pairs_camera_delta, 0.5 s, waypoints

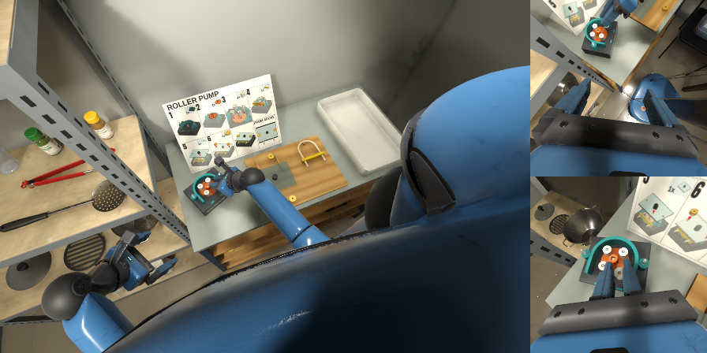R -183 24 898, -65 6 76, 42 -80 43, 19. L -282 194 641, 27 -6 96, 75 64 -17, 94. Camera 912, 0 -47 -88

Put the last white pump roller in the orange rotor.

R: position x=-11 y=-3 z=+4 rotation rx=+0.0 ry=+0.0 rz=-0.1 grip=-19 | L: position x=+0 y=+0 z=+0
